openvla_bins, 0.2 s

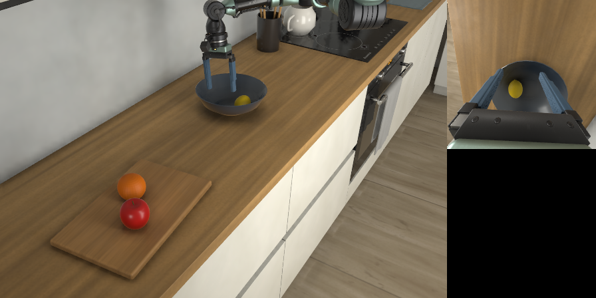R -8 -203 1561, 9 90 43, -86 -15 49, 80. Camera 845, 0 -83 -56

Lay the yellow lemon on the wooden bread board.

145 112 155 127 120 118 255
